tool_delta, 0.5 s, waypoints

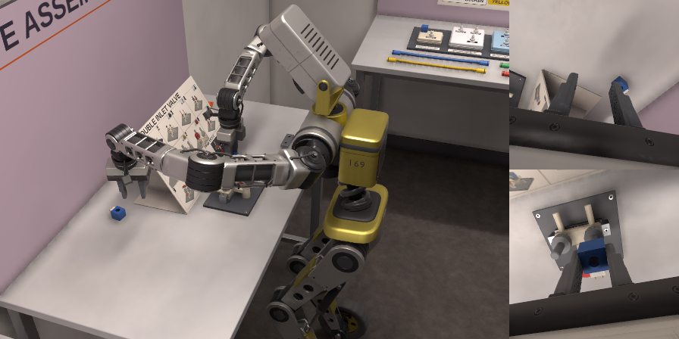R -98 1056 1549, 0 100 0, 34 0 94, 31. L -371 1029 1331, 1 99 13, -100 1 3, 44. Base. Camera 1190, -1 58 81, 100 2 0

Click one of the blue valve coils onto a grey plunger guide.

R500500502500500500469 L438578589482492395500
